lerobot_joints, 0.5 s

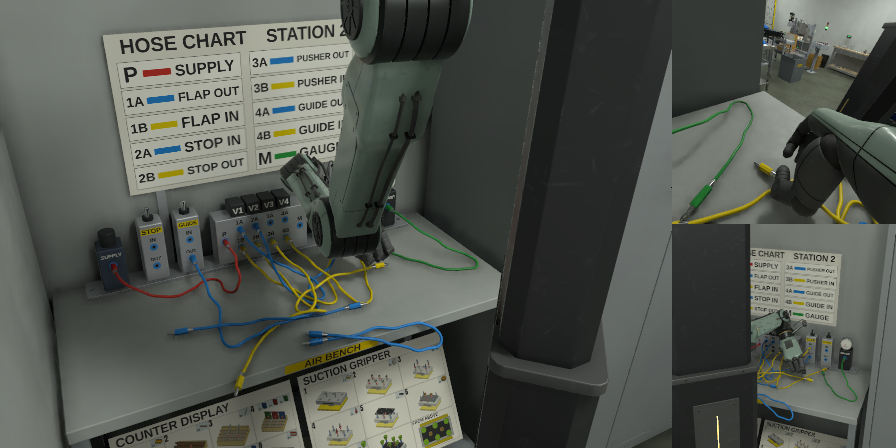R joints 55 23 66 -38 -109 148, 231 -490 49, -14 -35 -92, -93 38 0, 6, tips 22 38 129, 24 74 131, 8 53 89, -14 48 79. Torso joints 761. Base. Camera -57 642 733, 28 -84 -46, -95 -32 0
{"j1.pos": 55.2, "j2.pos": 22.9, "j3.pos": 66.4, "j4.pos": -38.1, "j5.pos": -109.1, "j6.pos": 148.1, "grip.pos": 5, "thumb_x.pos": 22.2, "thumb_y.pos": 38.4, "thumb_z.pos": 128.7, "index_x.pos": 23.7, "index_y.pos": 74.3, "index_z.pos": 130.5, "middle_x.pos": 8.0, "middle_y.pos": 52.5, "middle_z.pos": 89.3, "ring_x.pos": -13.7, "ring_y.pos": 48.4, "ring_z.pos": 79.5, "t1.pos": 761.1, "forward.pos": 0.0, "left.pos": 0.0, "turn_left.pos": 0.0}

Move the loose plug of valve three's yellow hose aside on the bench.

{"j1.pos": 57.3, "j2.pos": 23.6, "j3.pos": 65.0, "j4.pos": -34.3, "j5.pos": -107.7, "j6.pos": 147.1, "grip.pos": 5, "thumb_x.pos": 22.0, "thumb_y.pos": 38.6, "thumb_z.pos": 128.7, "index_x.pos": 23.4, "index_y.pos": 74.5, "index_z.pos": 130.6, "middle_x.pos": 7.9, "middle_y.pos": 52.5, "middle_z.pos": 89.4, "ring_x.pos": -13.7, "ring_y.pos": 48.7, "ring_z.pos": 79.0, "t1.pos": 761.1, "forward.pos": 0.0, "left.pos": 0.0, "turn_left.pos": 0.0}
